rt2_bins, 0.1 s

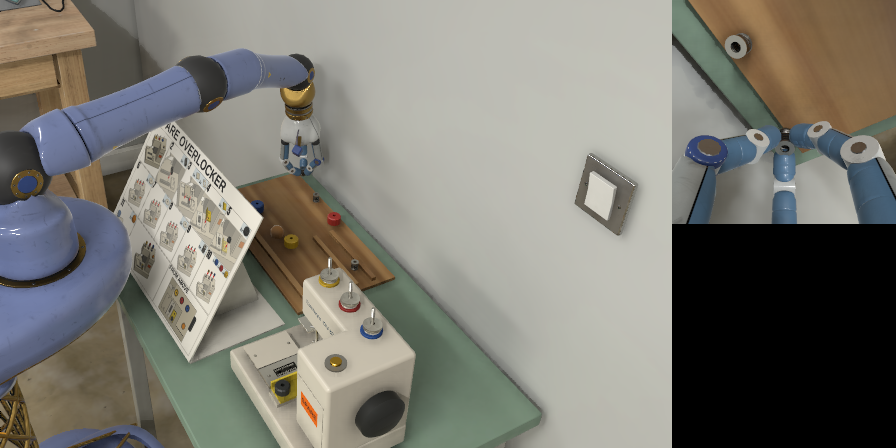R 720 83 49, 10 1 -99, -25 97 -1, 10, tips 0 -12 146, 12 7 146, -12 7 146. Base. Camera -288 -1024 1037, 57 56 -61, 72 -69 4

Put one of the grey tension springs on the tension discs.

0 128 128 128 128 128 128 255 128 128 128 128 128 128 128 128 128 128 128 128
